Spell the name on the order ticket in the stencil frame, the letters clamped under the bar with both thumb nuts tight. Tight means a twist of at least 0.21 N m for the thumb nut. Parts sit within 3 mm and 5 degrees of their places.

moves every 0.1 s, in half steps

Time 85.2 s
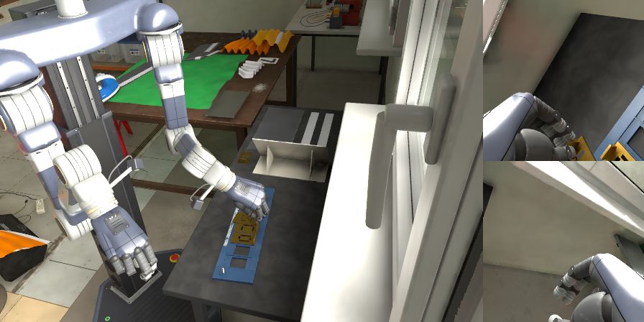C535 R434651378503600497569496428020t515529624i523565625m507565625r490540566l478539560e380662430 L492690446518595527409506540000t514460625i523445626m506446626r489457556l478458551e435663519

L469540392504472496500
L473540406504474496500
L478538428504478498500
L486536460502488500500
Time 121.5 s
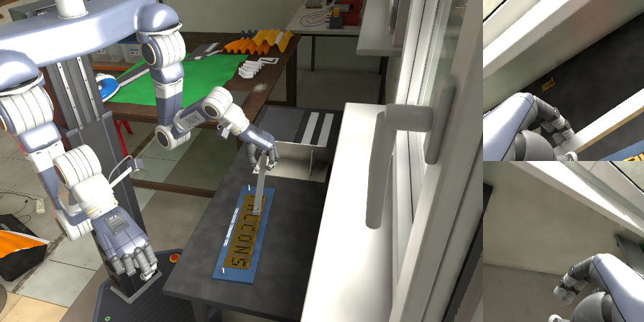C535 R434651378503600497569496428020t515529624i523565625m507565625r490540566l478539560e380662429 L498670478502600498401502514013t515468624i523440626m507440626r490457556l478458551e427663529

L442560456500508502500
L442568460500508500500
L442572462500508500500
L446570464500506502500
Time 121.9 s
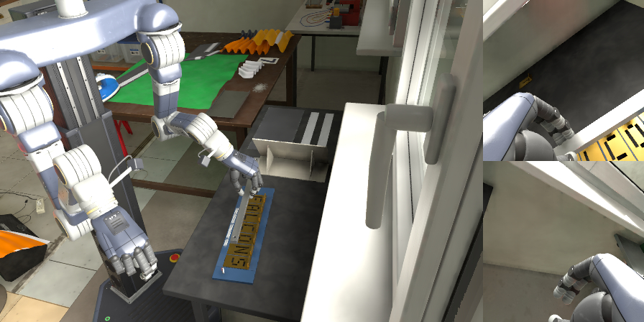C535 R434651378503600497569496428020t515529624i523565625m507565625r490540566l478539560e380662429 L486686469501600499402501520013t515468624i523440626m507440626r490457556l478458551e422661539

L452564464500506502500
L462556470500506500500
L474546482500506500500
L486528492
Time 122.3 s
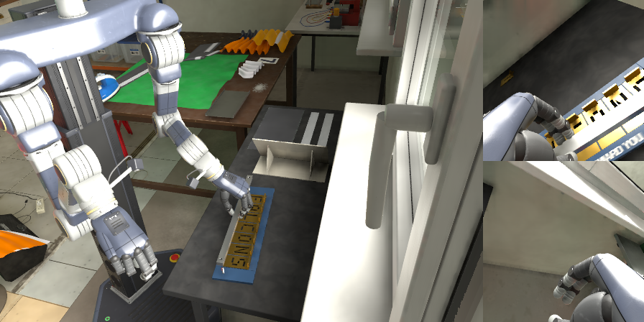C535 R434651378503600497569496428020t515529624i523565625m507565625r490540566l478539560e380662429 L478698463500600500403500524013t515468624i523440626m507440626r490457556l478458551e421660542

L494510498
hold
hold
hold
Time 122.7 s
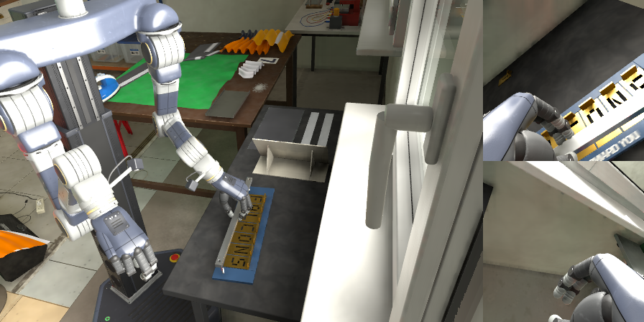C535 R434651378503600497569496428020t515529624i523565625m507565625r490540566l478539560e380662429 L478699463500600499403500524013t515468624i523440626m507440626r490457556l478458551e421660542

hold
L500498502
hold
L500498502
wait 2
L500502500500498498500
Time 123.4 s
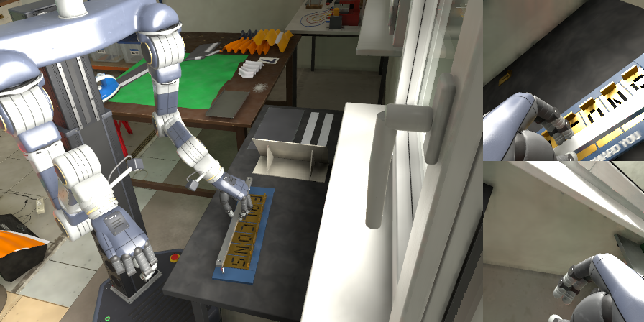C535 R434651378503600497569496428020t515529624i523565625m507565625r490540566l478539560e380662429 L479699463500600499403501523013t515468624i523440626m507440626r490457556l478458551e421660542

L500506500
L500508500498498498500
L498508500498496498500
L498504500
